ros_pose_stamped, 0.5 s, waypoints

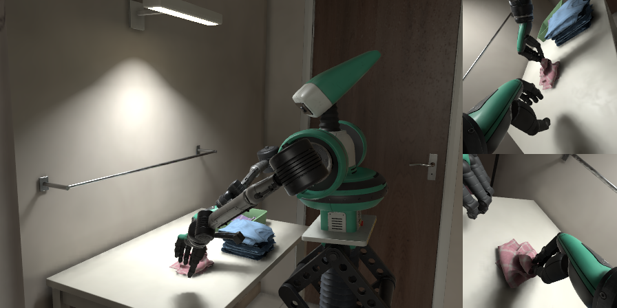R 418 146 898, 10 10 -99, 90 41 14, 0, tips 15 33 124, 22 46 124, 5 45 124, -13 47 122, -28 49 109. L 345 334 900, 30 -1 -95, -54 82 -18, 44, tips 15 -17 124, 21 -76 126, 4 -76 126, -13 -77 121, -27 -78 109. Base. Camera -242 1321 1414, 42 -90 -15, -91 -42 1
right_pose: {position: {x: 0.4177, y: 0.1459, z: 0.8976}, orientation: {x: 0.540, y: 0.839, z: 0.072, w: 0.016}}
right_gripper: {position: 0.0000}
right_thumb: {thumb_x: 0.0147, thumb_y: 0.0333, thumb_z: 0.1238}
right_index: {index_x: 0.0216, index_y: 0.0457, index_z: 0.1241}
right_middle: {middle_x: 0.0046, middle_y: 0.0455, middle_z: 0.1244}
right_ring: {ring_x: -0.0125, ring_y: 0.0466, ring_z: 0.1217}
right_little: {little_x: -0.0278, little_y: 0.0493, little_z: 0.1093}
left_pose: {position: {x: 0.3454, y: 0.3339, z: 0.8998}, orientation: {x: -0.295, y: 0.943, z: -0.048, w: 0.144}}
left_gripper: {position: 0.0437}
left_thumb: {thumb_x: 0.0150, thumb_y: -0.0174, thumb_z: 0.1241}
left_index: {index_x: 0.0211, index_y: -0.0761, index_z: 0.1257}
left_middle: {middle_x: 0.0045, middle_y: -0.0761, middle_z: 0.1256}
left_ring: {ring_x: -0.0127, ring_y: -0.0767, ring_z: 0.1213}
left_little: {little_x: -0.0273, little_y: -0.0785, little_z: 0.1090}
base: {forward: 0.0000, left: 0.0000, turn_left: 0.000}

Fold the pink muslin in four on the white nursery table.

right_pose: {position: {x: 0.4051, y: 0.1322, z: 0.8880}, orientation: {x: 0.623, y: 0.778, z: 0.077, w: 0.030}}
right_thumb: {thumb_x: 0.0159, thumb_y: 0.0461, thumb_z: 0.1191}
right_index: {index_x: 0.0205, index_y: 0.0387, index_z: 0.1208}
right_middle: {middle_x: 0.0047, middle_y: 0.0435, middle_z: 0.1237}
right_ring: {ring_x: -0.0125, ring_y: 0.0473, ring_z: 0.1217}
right_little: {little_x: -0.0279, little_y: 0.0495, little_z: 0.1093}
left_pose: {position: {x: 0.3454, y: 0.3340, z: 0.8999}, orientation: {x: -0.295, y: 0.943, z: -0.048, w: 0.144}}
left_gripper: {position: 0.0441}
left_thumb: {thumb_x: 0.0149, thumb_y: -0.0171, thumb_z: 0.1245}
left_index: {index_x: 0.0210, index_y: -0.0756, index_z: 0.1256}
left_ring: {ring_x: -0.0128, ring_y: -0.0769, ring_z: 0.1213}
left_little: {little_x: -0.0272, little_y: -0.0785, little_z: 0.1089}
base: {forward: -0.0001, left: 0.0000, turn_left: 0.000}
